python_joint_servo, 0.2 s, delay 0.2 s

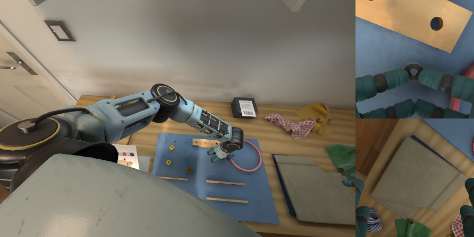R joints 88 94 -90 113 90 -88 -41, 378 -441 282, 0 0 -100, 50 87 1, 112, tips 19 -66 131, 19 66 131, -19 66 131, -19 -66 131. L joints 66 -1 -112 68 73 -63 -147, 399 -52 21, 0 0 -100, 71 -70 0, 9, tips 19 11 109, 19 -13 109, -19 -6 108, -19 6 108. Torso joints 803. Base. Head 29 57. Camera 114 31 709, 47 26 -84, 48 -88 0
right.servo_j([1.543, 1.646, -1.567, 1.978, 1.564, -1.542, -0.719])
right.gripper.move(0.112)
right.move_thumb(0.019, -0.066, 0.131)
right.move_index(0.019, 0.066, 0.131)
right.move_middle(-0.019, 0.066, 0.131)
right.move_ring(-0.019, -0.066, 0.131)
left.servo_j([1.145, -0.024, -1.949, 1.180, 1.276, -1.094, -2.564])
left.gripper.move(0.009)
left.move_thumb(0.019, 0.011, 0.109)
left.move_index(0.019, -0.013, 0.109)
left.move_middle(-0.019, -0.006, 0.108)
left.move_ring(-0.019, 0.006, 0.108)
torso.move(0.803)
base.move(0.000, 0.000, 0.000)
head.move(0.500, 1.000)

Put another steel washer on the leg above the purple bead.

left.servo_j([1.203, 0.073, -1.916, 1.332, 1.272, -1.144, -2.378])
left.gripper.move(0.000)
left.move_thumb(0.018, 0.009, 0.108)
left.move_index(0.019, -0.009, 0.106)
left.move_middle(-0.019, -0.005, 0.107)
left.move_ring(-0.019, 0.005, 0.107)
head.move(0.499, 0.998)
